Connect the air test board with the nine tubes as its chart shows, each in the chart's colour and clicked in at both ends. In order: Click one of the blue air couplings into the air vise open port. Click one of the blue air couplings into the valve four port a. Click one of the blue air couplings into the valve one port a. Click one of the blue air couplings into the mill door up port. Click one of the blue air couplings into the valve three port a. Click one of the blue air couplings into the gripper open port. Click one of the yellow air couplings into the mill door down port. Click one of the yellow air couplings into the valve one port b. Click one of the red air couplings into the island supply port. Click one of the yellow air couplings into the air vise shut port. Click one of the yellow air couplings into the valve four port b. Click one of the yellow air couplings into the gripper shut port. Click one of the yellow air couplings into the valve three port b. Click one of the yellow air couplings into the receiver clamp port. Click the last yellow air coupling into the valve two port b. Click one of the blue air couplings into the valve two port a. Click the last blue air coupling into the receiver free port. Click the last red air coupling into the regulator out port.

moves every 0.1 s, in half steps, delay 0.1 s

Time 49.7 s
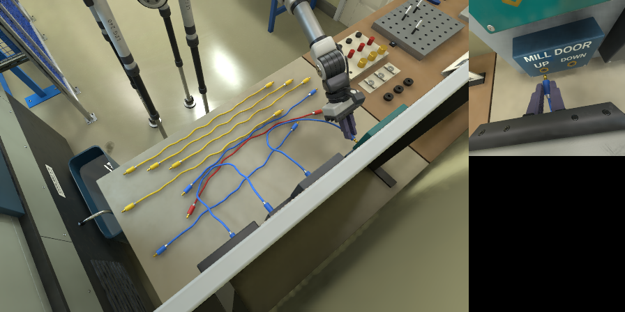C565 R594672347542571443420500440013e527609458

R502500497
R505500493
R506500492
R506500492
R506500492
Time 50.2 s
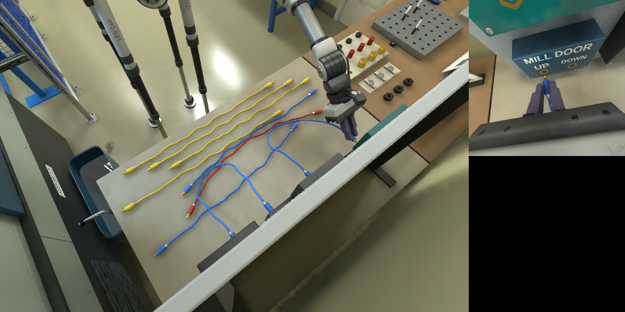C565 R594672346542571443420500440013e527609456

R506500492
R506500492
R506500492
R507500490
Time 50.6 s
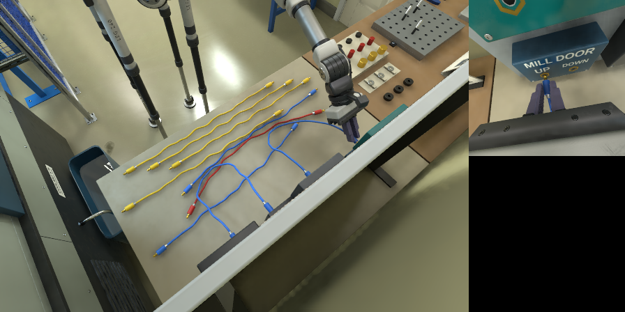C565 R596672345542571443420500440013e527610454

R507500490
R508500489
R508500489
R508500489
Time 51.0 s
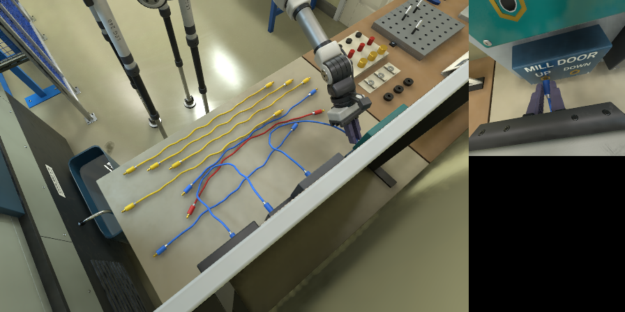C565 R597672343542571444420500440013e527611452

R509500487
R511500484
R511500484
R509500487
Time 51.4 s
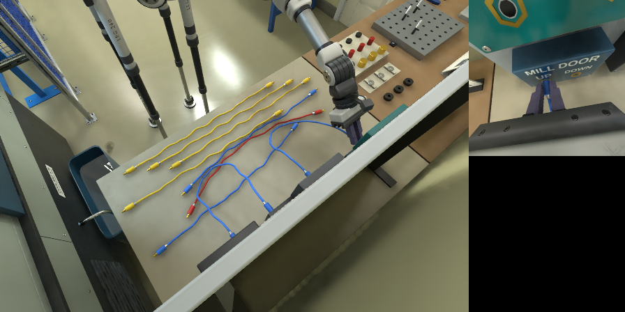C565 R598672342542572444420500440013e527612450

hold
R507500490
R503500492
R501500496
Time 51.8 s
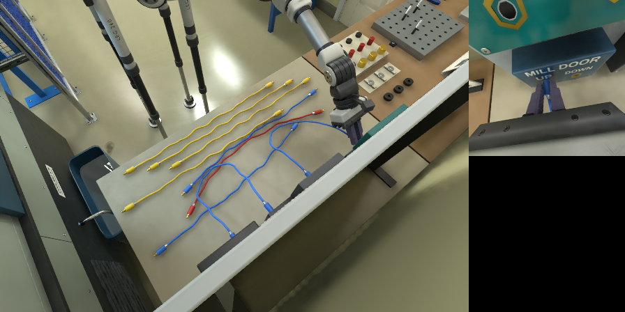C565 R598672342541572444420500440013e527612450

R498500499
hold
hold
R497498500
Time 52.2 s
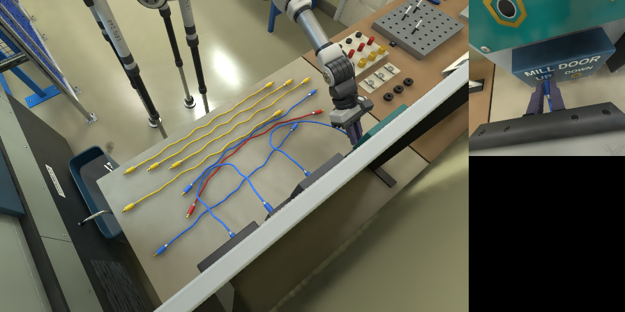C565 R598672342542571444420500440013e527612451

R498498503
R497498505
hold
hold
hold
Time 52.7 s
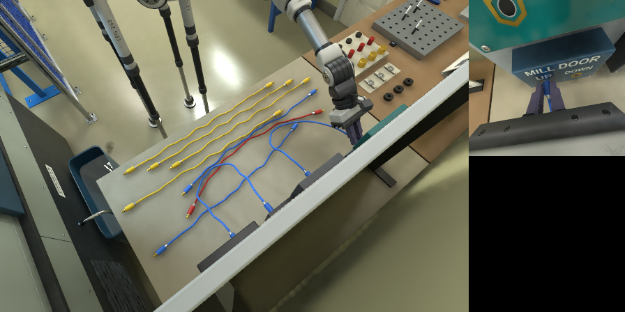C565 R598672342542571443420500440013e527612451

R499498502
R500498500502500501515
R500498500500500500510
R500498500500500500500
hold
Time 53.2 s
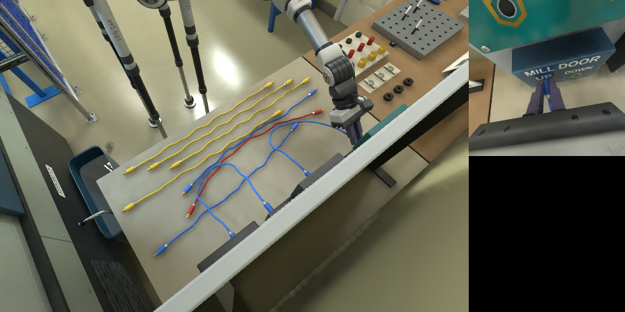C565 R598672342542571443420500440014e527612451

hold
hold
R500502500
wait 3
R491484513500502500500
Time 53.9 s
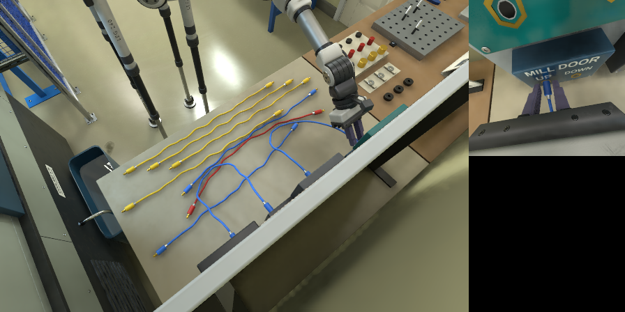C565 R598672342542571443420500440023e527612451

R479464527500504500506
R469436544500508500500
R462420551500512500500
R456408550500520500500
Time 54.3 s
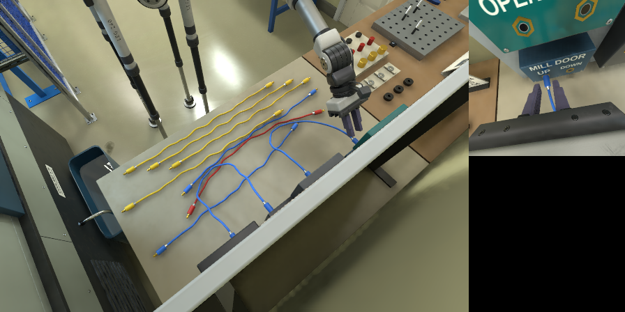C565 R593663348540571442418500443028e527607458

R443410536500526500500
R424430508500528500500
R405456475502530501500
R396482447502530501500
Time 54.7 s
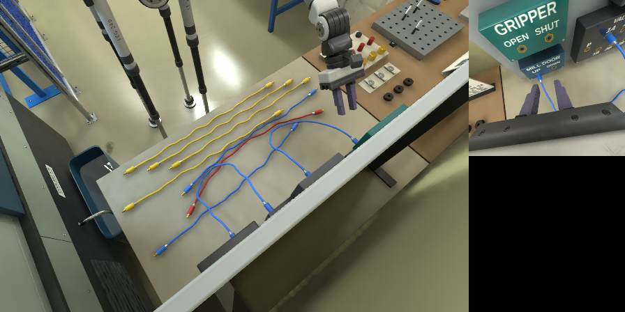C565 R580647353530571436409500458029e524599472

R396498432500528500500e503492475
R395506430499526502500
R396506432499524502500
R398506434500524500500
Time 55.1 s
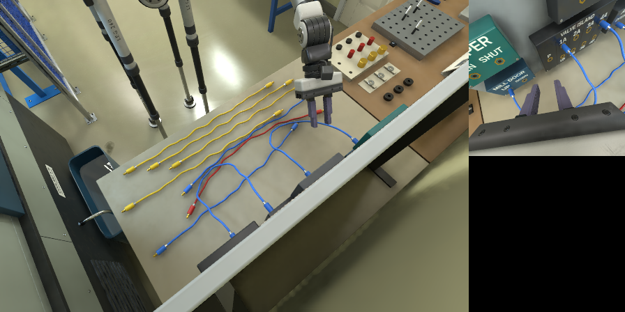C565 R559646340517571431403500476029e524597468

R399506432500526500500
R397506431500526500500
R396510432500524500500
R396510432500524500500
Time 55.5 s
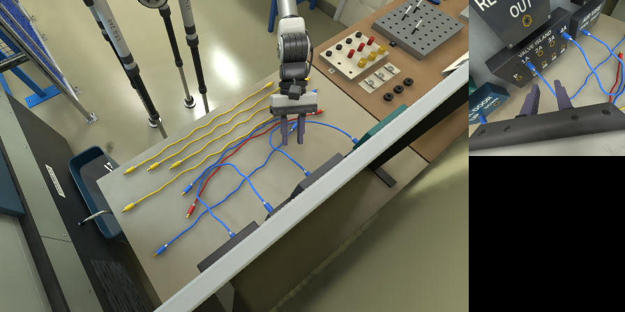C565 R538648326505571430400500493029e525598459

R397512431500524500500
R399510432499524502500
R398508434499524502500
R398506434500524500500
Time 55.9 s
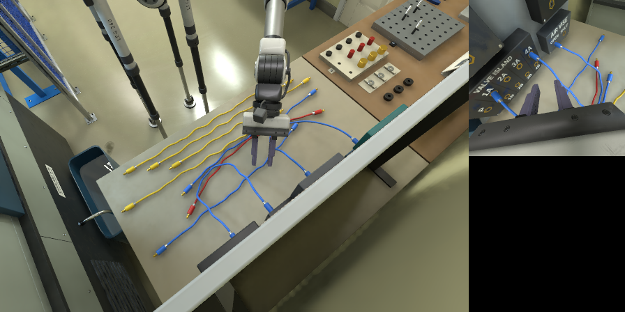C565 R517650312493571430401500510029e525600445

R399506432500526500500
R398512434500526500500
R398520436500524500500
R401528439500524500500
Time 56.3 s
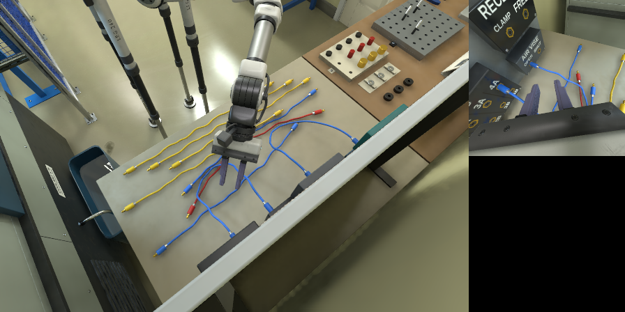C565 R495652299480571432404500528029e522604429

R403538440500524500500
R406548439500524500500
R406554442500524500500
R411558445499524502500
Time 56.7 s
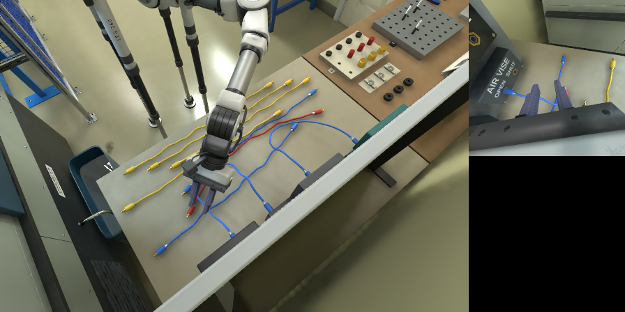C565 R476660286469571437410500544029e516611413

R415558448497524500500
R423564449498520499500
R434566451500516500500
R456560465500510500500
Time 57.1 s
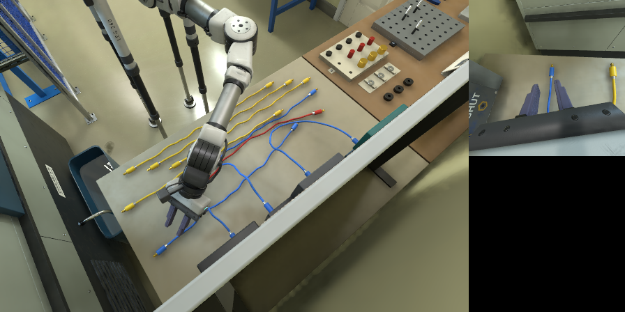C565 R459673275459571443418500558029e506622398

R479548478
R494526491
hold
hold
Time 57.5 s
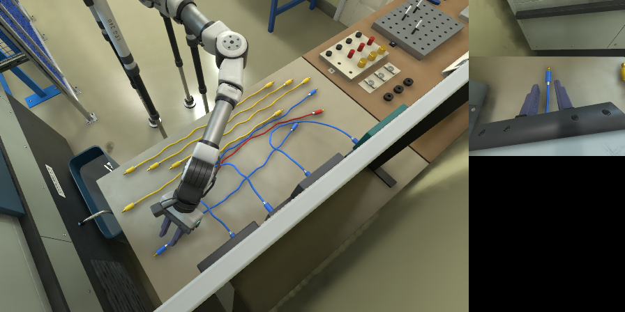C565 R454681271457571444420500560029e500629392

R488508489500496500500
R477518477500492500500
R471526472500490500500
R478528475500492500500
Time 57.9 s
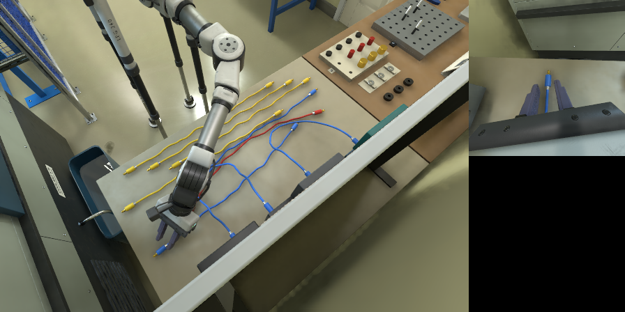C565 R451684268459571442418500558029e498629390

R484530481
R490528486
R496518492
hold
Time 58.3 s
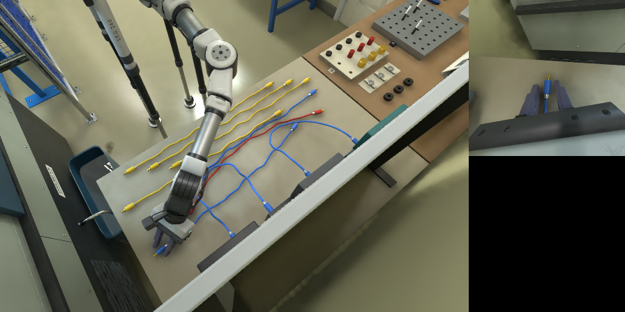C565 R448689265461571442417500556029e492632386

hold
R500500500500498500470
hold
hold
hold
